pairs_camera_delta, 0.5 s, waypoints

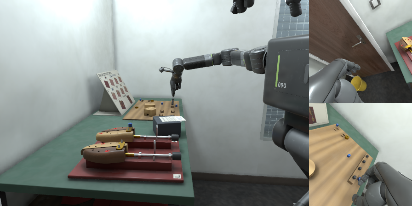R 127 -60 1384, 0 98 21, -2 -21 98, 12, tips 15 28 124, 15 66 126, 6 43 74, -10 40 66, -21 39 59. L 193 -162 344, 0 98 22, 97 -5 24, 96, tips 15 12 123, 21 -106 124, 4 -106 125, -13 -107 122, -28 -104 102. Base. Camera 361, 0 -98 -22

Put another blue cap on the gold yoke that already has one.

R: position x=+36 y=+19 z=+100 rotation rx=+0.5 ry=+13.2 rz=+3.0 thumb thumb_x=+0 thumb_y=+0 thumb_z=+0 index index_x=+0 index_y=+0 index_z=+0 middle middle_x=+0 middle_y=+0 middle_z=+0 ring ring_x=+0 ring_y=+0 ring_z=-1 little little_x=+0 little_y=+0 little_z=-1 | L: position x=+0 y=+0 z=+0
